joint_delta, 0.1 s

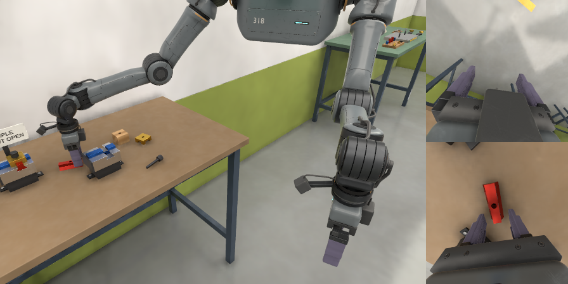R joints 22 27 39 49 -39 -82 -140, 440 -632 27, 0 0 -100, -74 -67 0, 50. L joints 30 0 1 75 -2 -105 87, 594 243 146, 0 0 -100, 100 -8 0, 94. Torso joints 578. Base. Camera 1064 158 644, -79 -32 -53, -37 93 -1

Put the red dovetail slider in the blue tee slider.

R500499499501503499503460 B500500500
